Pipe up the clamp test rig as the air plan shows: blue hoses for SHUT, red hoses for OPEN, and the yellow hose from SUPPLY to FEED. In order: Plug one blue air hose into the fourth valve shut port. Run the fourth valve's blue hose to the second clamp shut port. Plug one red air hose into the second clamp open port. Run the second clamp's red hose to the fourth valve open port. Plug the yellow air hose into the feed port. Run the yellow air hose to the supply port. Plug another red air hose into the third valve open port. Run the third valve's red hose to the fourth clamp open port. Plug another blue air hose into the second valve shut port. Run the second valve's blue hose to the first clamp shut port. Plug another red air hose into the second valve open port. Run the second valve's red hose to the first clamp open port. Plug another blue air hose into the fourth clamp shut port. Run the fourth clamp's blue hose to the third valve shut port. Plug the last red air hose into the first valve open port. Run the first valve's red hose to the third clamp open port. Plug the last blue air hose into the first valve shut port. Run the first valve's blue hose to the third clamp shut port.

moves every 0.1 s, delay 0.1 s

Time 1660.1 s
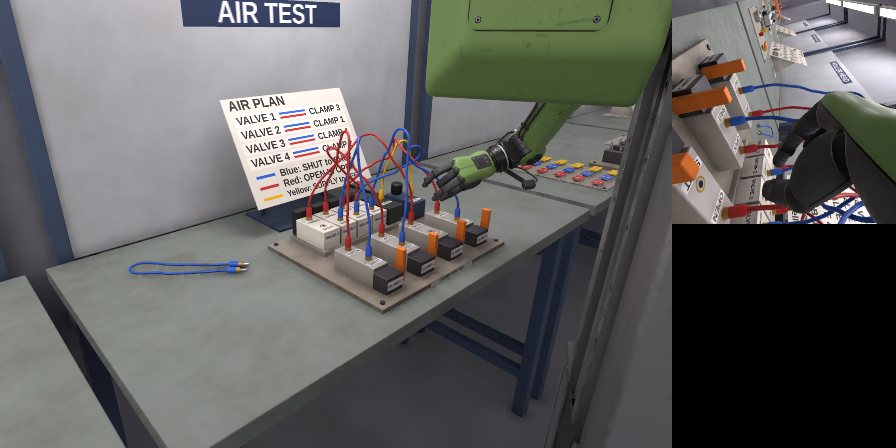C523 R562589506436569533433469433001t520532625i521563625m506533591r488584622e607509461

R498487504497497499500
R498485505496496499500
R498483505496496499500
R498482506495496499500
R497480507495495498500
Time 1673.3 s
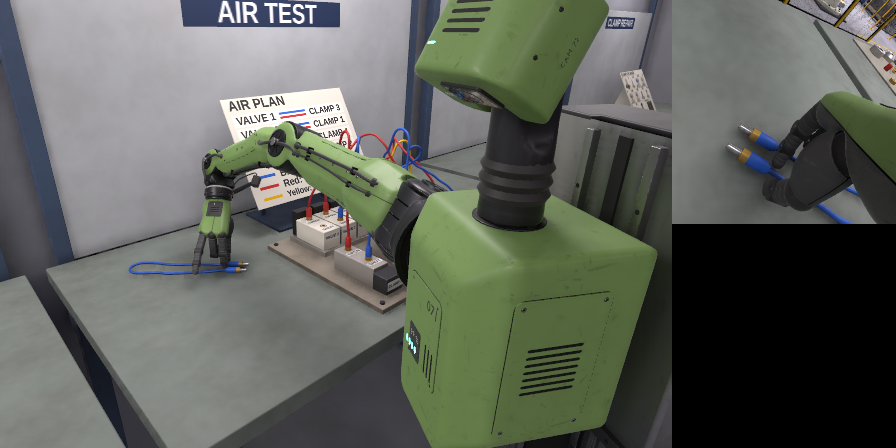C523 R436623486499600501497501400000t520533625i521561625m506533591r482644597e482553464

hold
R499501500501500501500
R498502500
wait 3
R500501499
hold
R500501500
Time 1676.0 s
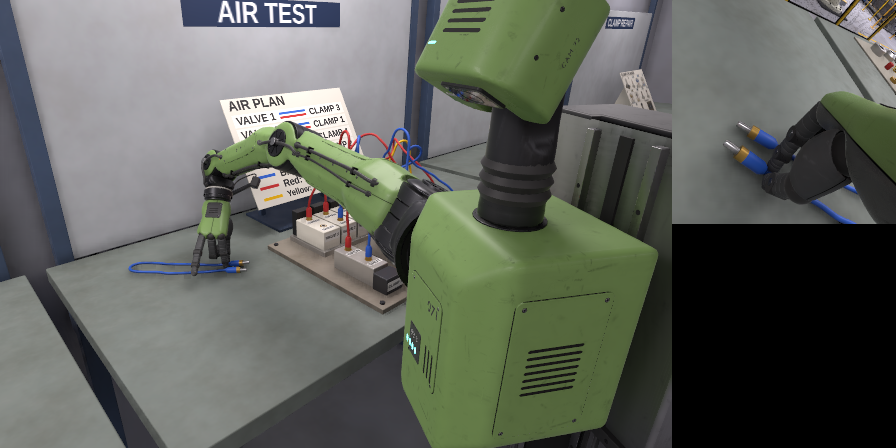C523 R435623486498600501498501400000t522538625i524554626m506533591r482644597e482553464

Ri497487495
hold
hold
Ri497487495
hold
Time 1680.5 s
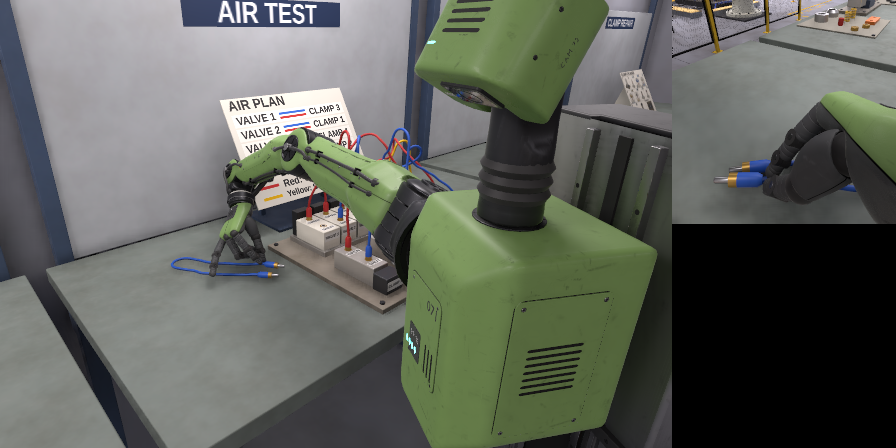C523 R457620480547584472450499413000t519535626i524546624m506533591r482644597e488556469

hold
hold
R500499498500499499500
R500498496499499498500
R499497495499499498500
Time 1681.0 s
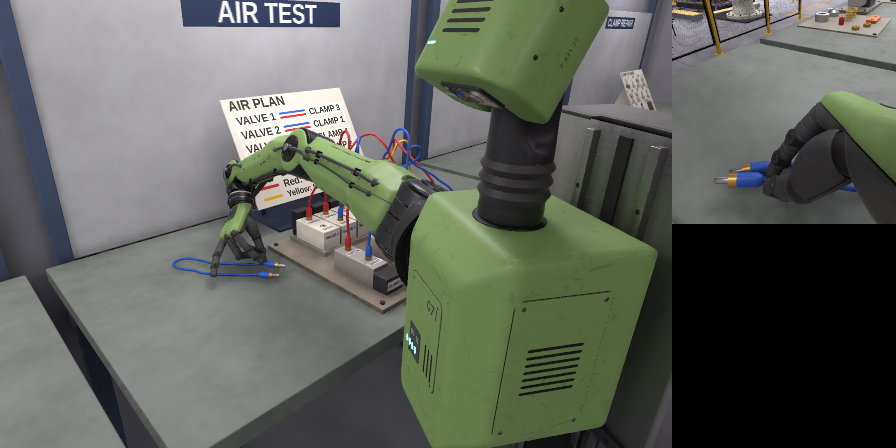C523 R457620480549582471451499413000t519535626i524546624m506533591r482644597e488556468

R499497495499499498500
R500498495499498497500
R500498495499498497500
R499498494499499498500
R499498494499499498500
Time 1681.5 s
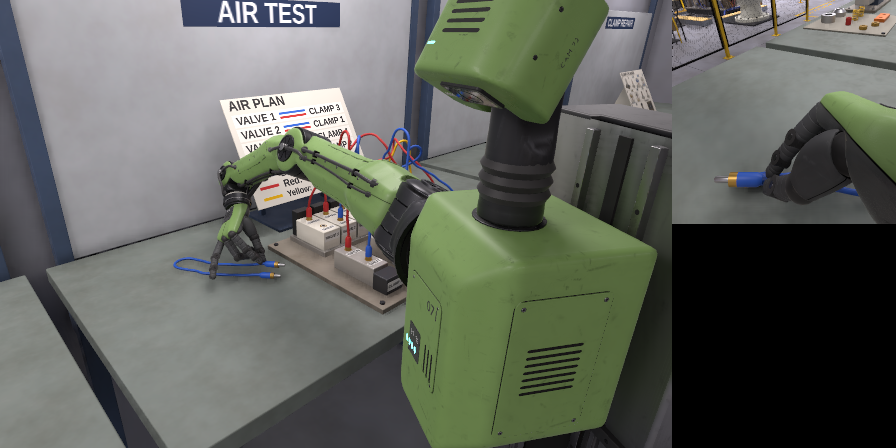C523 R457619477553580471453500412000t519535626i524546624m506533591r482644597e486556467

R499498495500499498500
R499498495500499498500
R499498494499499498500
R499499494499499498500
R498499494500499498500
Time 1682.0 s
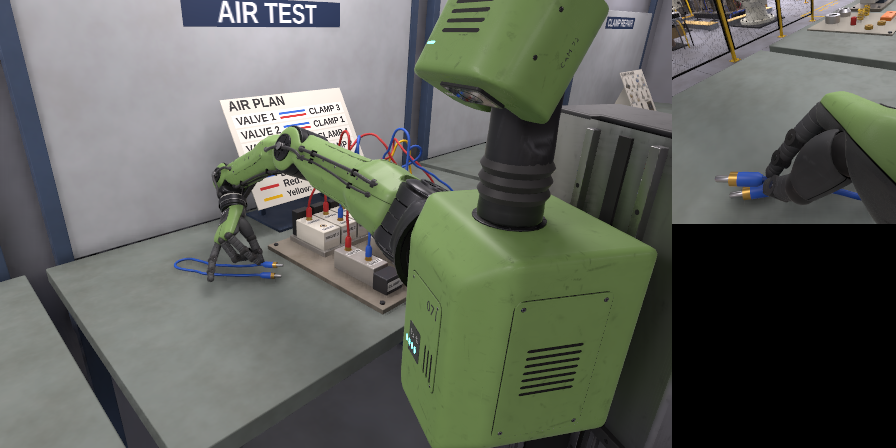C523 R456618474557577471455500411000t519535626i524546624m506533591r482644597e485555466

R498499494500499499500
R499499494499499499500
R499500494499499499500
R499500494500499498500
R499500494500499498500
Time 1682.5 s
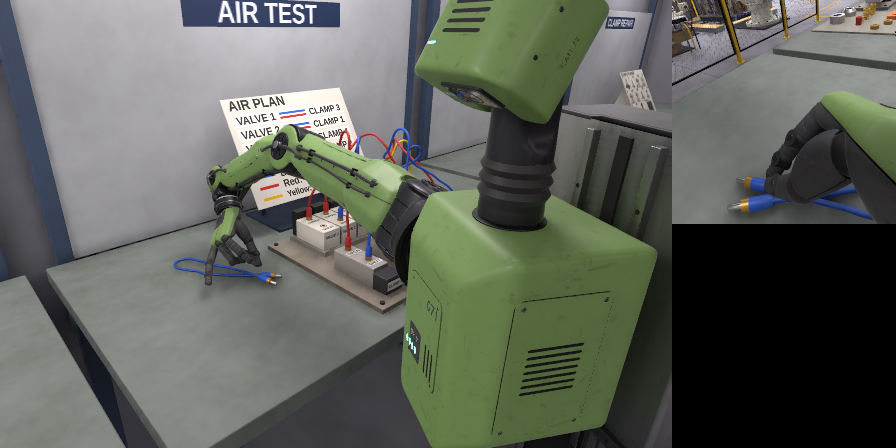C523 R456618471560575472456501410000t519537625i523544623m506533591r482644597e484554465

R500500494499499499500
R500500494499499499500
R500500495500499499500
R500501495500499498500
R500501494
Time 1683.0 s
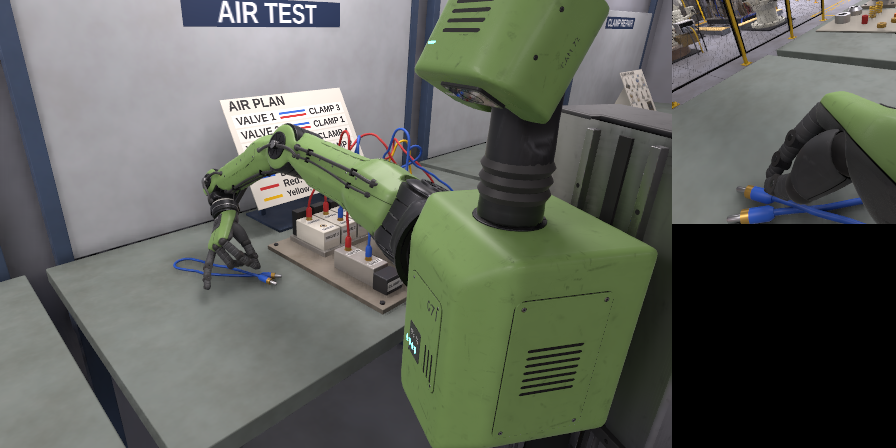C523 R456618468562573472458501409000t519537625i523544623m506533591r482644597e482554465

R500501494500499499500
R500501495
R500501497500500500500
R501501498
hold
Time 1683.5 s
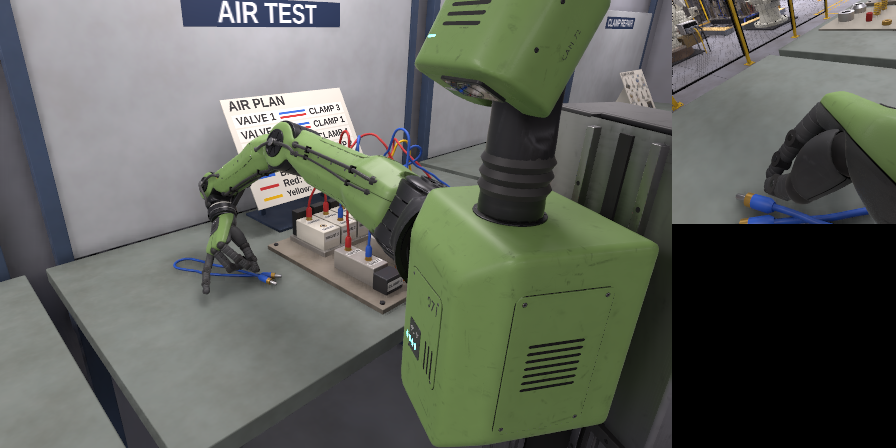C523 R456618466564572473459502409000t519537625i523544623m506533591r482644597e482552464

hold
hold
Rt500498499i500506501
Ri500508502
Ri500508502
Rt500499500i499508501
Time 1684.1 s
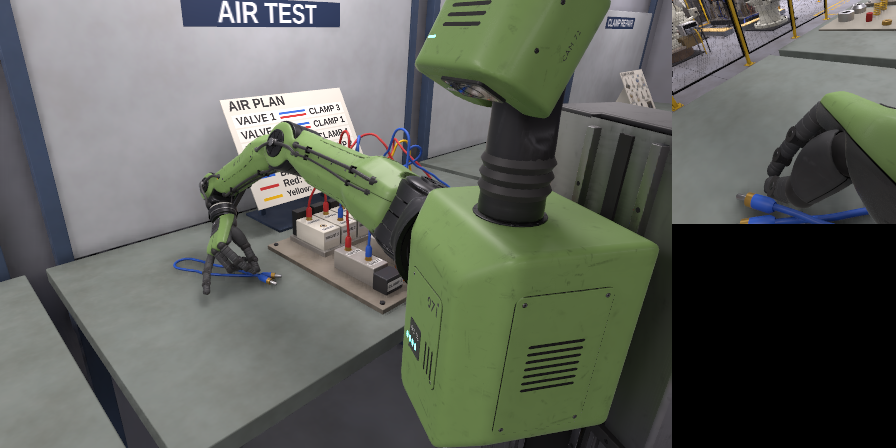C523 R456618466564572473459501409000t519536624i523550624m506533591r482644597e482552464

Ri498508501
hold
hold
hold
hold
R499500501500501500500
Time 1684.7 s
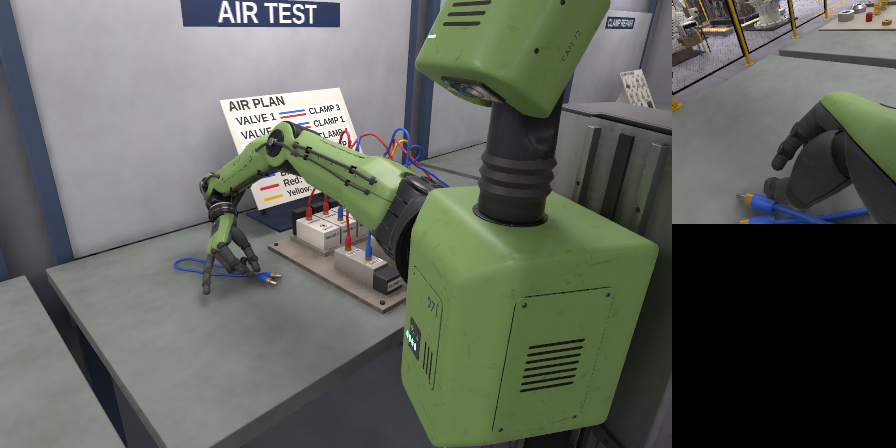C523 R456618466564572473459501409000t519535625i521559626m506533591r482644597e482552464

R499501503501502500500
R500501506501503501500
R501501506501503501500
R501502507502504501500
R500502508502505502500
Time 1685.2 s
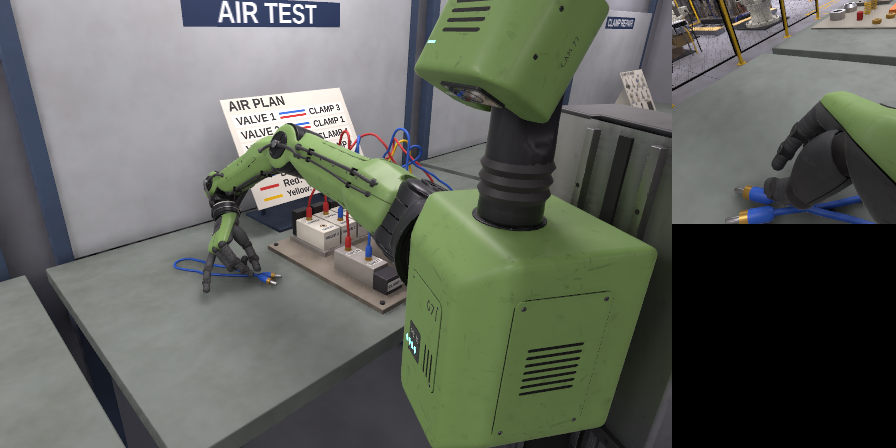C523 R456619468562573471455502411000t519535625i521559626m506533591r482644597e483554465

R500502507502504502500
R500502505501503501500
R500501504501502501500
R500501503501502501500
R500501503
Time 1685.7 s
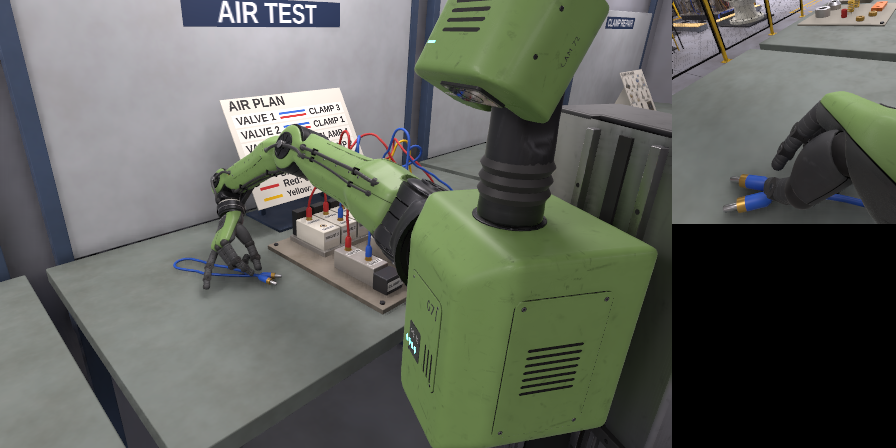C523 R455620471558575469449503414000t519535625i521559626m506533591r482644597e485554467

R500501503501502500500
hold
R500500500
hold
hold
R501501500500498502500
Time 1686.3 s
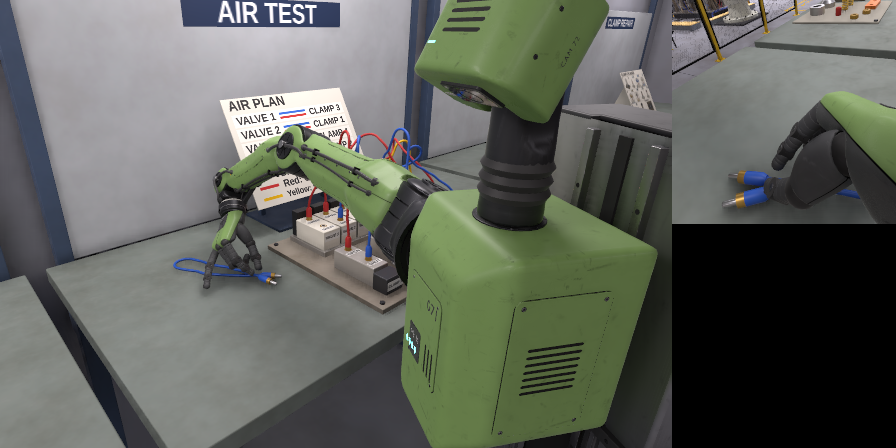C523 R455621472557576468447504415000t519535625i521559626m506533591r482644597e486555467

R501502500499497503500
R501502500499496503500
R501502500500496503500
R500502500500496503500
R500501499499496503500
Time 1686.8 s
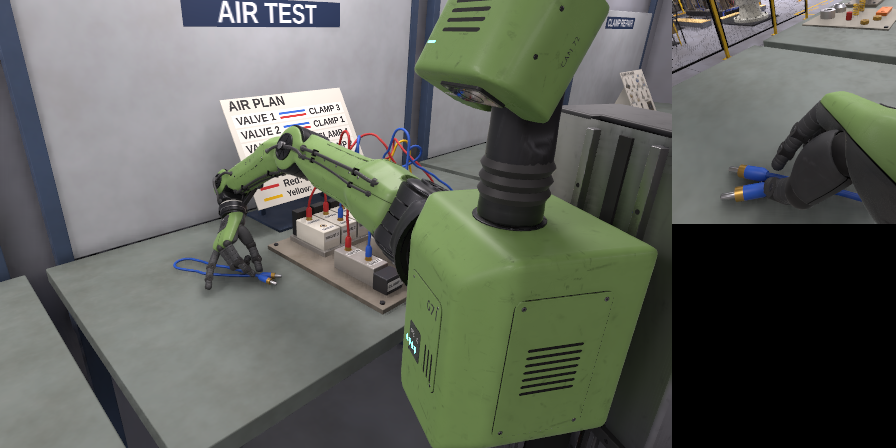C523 R456622473555578471453501412000t519535625i521559626m506533591r482644597e486555467

R500501498499496503500
R500501497499496503500
R499501497
R499501496500498501500
R499501496
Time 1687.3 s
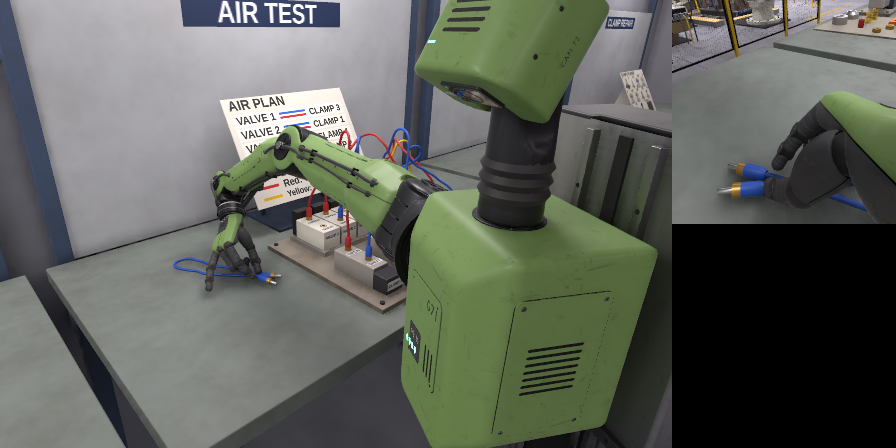C523 R455623472553580473458497409000t520535625i521559626m506533591r482644597e485555466

R499501496
R498501496500500500500t499502499
R498502497t499504499
R499502497t499506498
R499502497t499503499
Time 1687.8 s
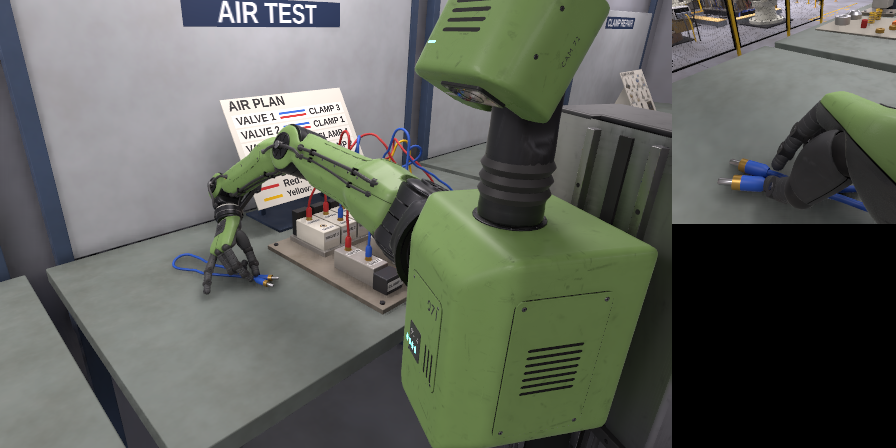C523 R455623470553580474459497409000t520537624i521559626m506533591r482644597e484554466

R498502497500500501500t498502499
R498503498
Rt497500499
Rt496500499
R500502500500500500500t496499500
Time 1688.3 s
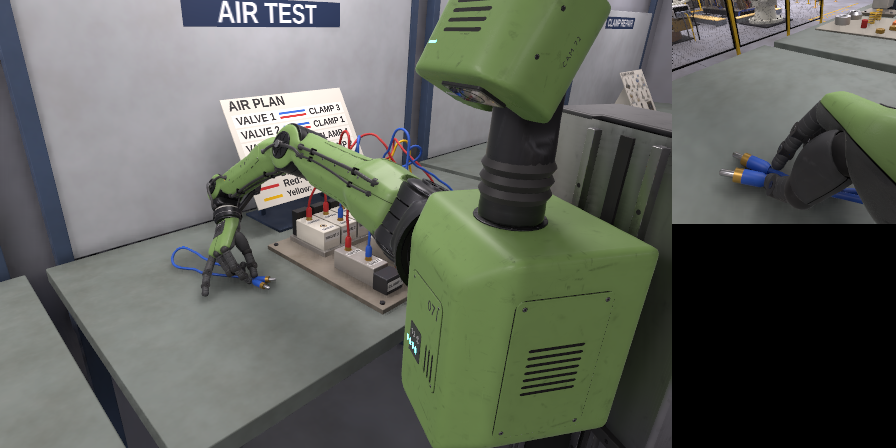C523 R454624469553581474459497409000t521538623i521560626m506533591r482644597e484554466

hold
Rt498500500
Rt499500500i500508500
Rt501499500
Rt502499500i500508500
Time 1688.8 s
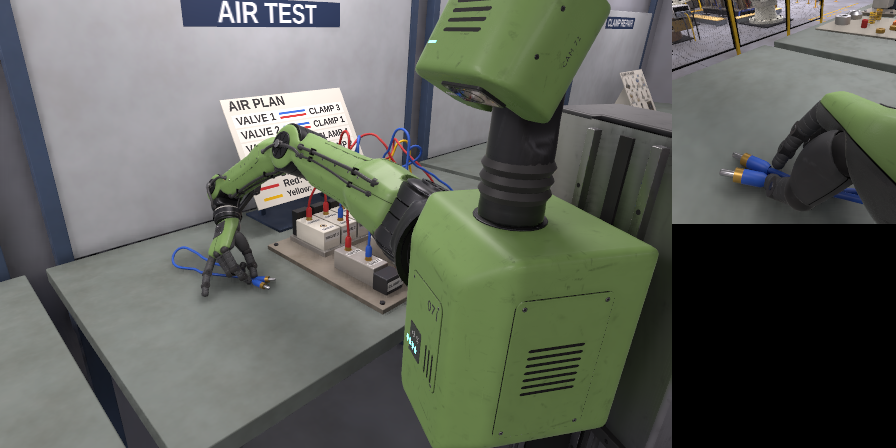C523 R454624469553581474459497409000t521537623i521563626m506533591r482644597e484554466

Ri500510500
Ri500511500
Ri500511500
Rt498499501
Rt494500500
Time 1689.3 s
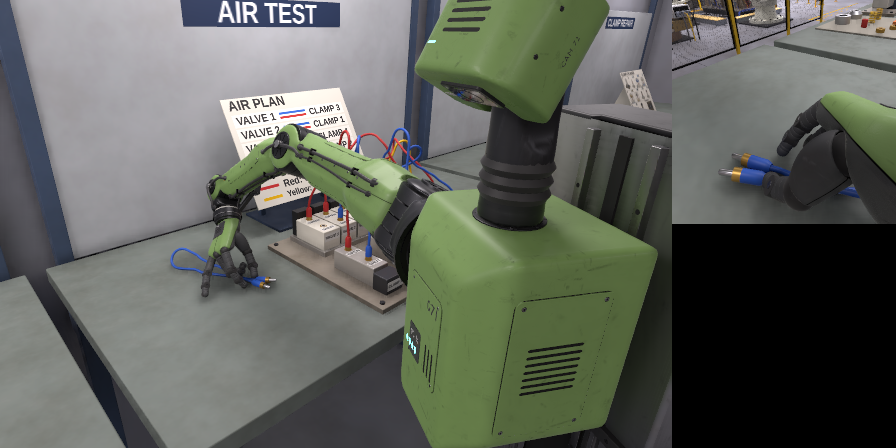C523 R454624469553581474459497409003t523538622i521579626m506533591r482644597e484554466

hold
Rt494500500
hold
Rt497499500
Rt499499500
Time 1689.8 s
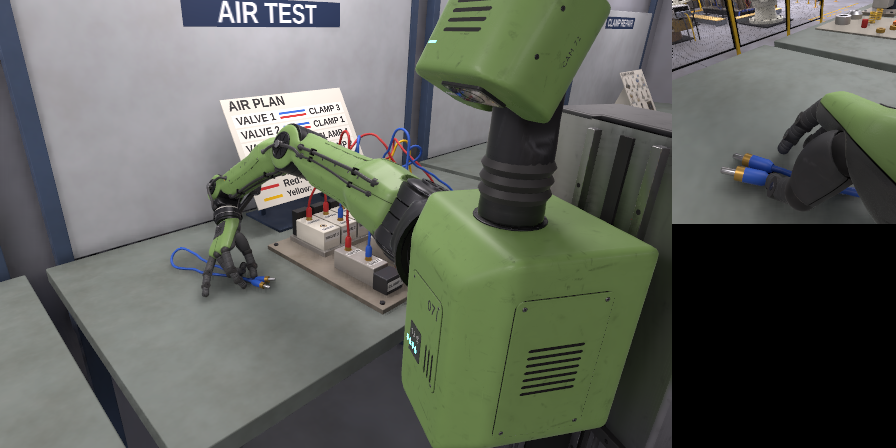C523 R454624469553581474459497409004t520538622i521580626m506533591r482644597e484554466

Rt500499500
R500501502t502499501
R501501503
R502500503t496499500
R502500503500500500500
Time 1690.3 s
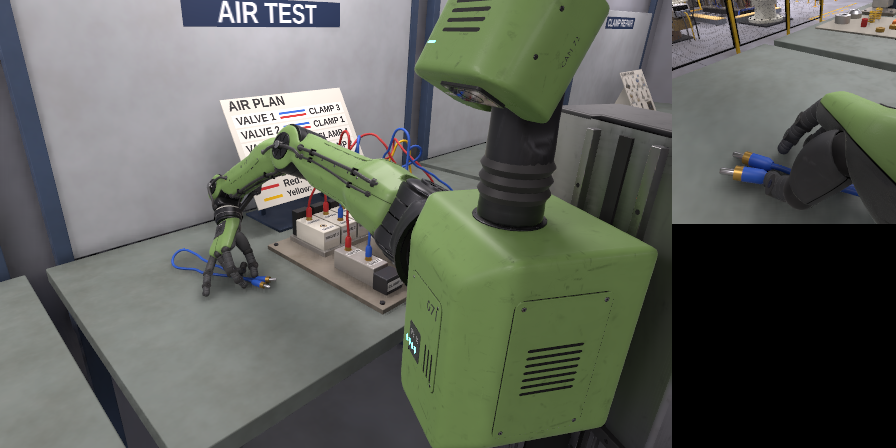C523 R454624470553581474459497409003t522539622i521580626m506533591r482644597e484554466

R501500503t493499500
R501500503t493500500
R501500503500500501500t491500500
R501501503
R501500503500501501500t494501499
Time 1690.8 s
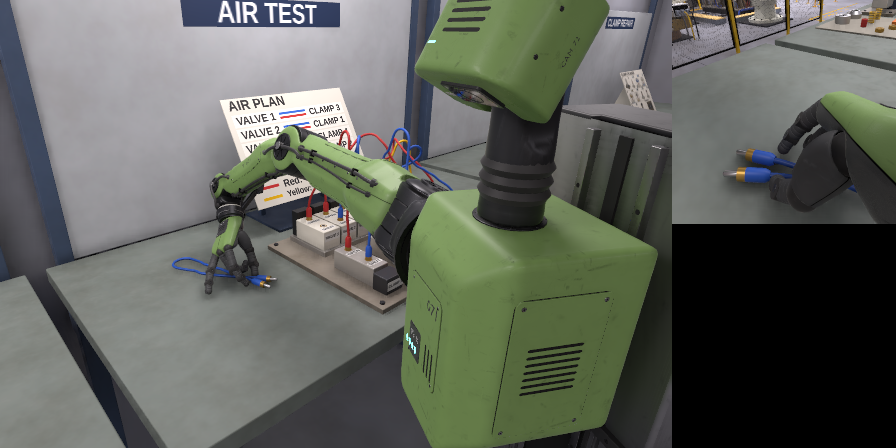C523 R455624471552581474459497409003t516539622i521580626m505533591r482644597e485555466

R502500503t498500500
R502500503t502499500
R502500503t503499501
Rt503499500
Rt495501500
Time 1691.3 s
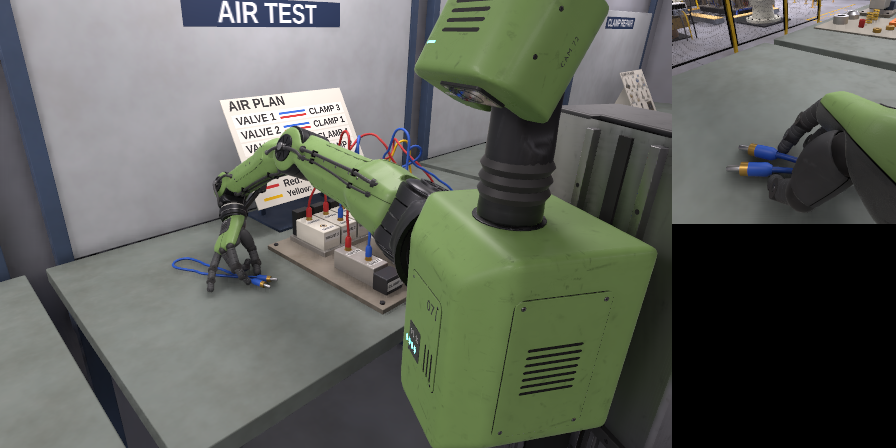C523 R456624473551582474458497409004t518538622i521580626m505533591r482644597e485555467

Rt492502499
Rt492502499
Rt495501499
R500501500t500500499
Rt503500500
hold
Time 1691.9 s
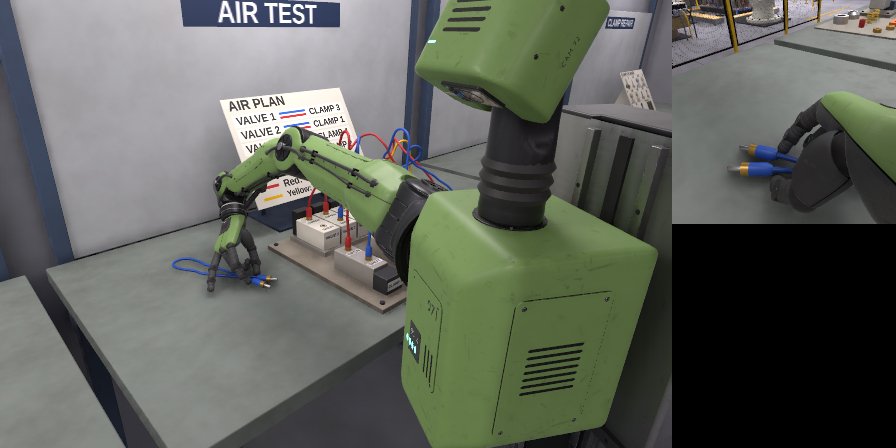C523 R456624473551582474458497409004t516538622i521580626m505534591r482644597e485555467

Rt499500500
R500499500t494501500
R499497500t492501499
R500495500499500500500
R501494499498500499500
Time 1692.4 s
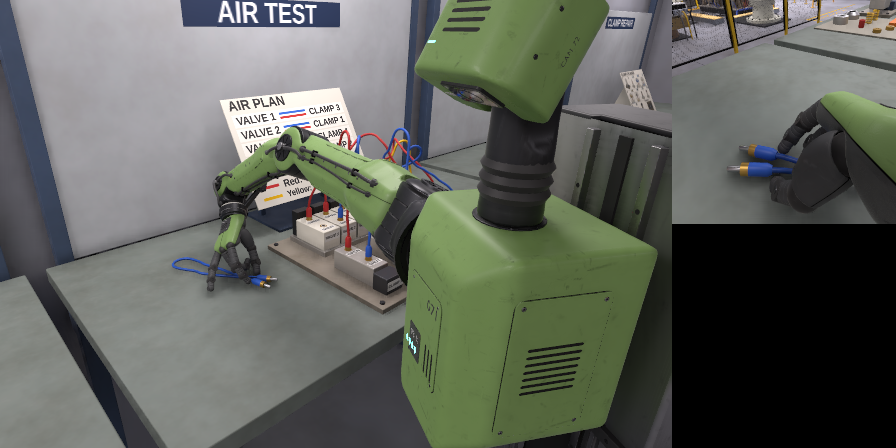C523 R456623473551582474459497409005t514537622i521580626m505534591r482644597e485555467

R502494498498500499500t495502499
R503495498497500499500
R504496498497500498500
R505497498498499498500
R504498498498499499500
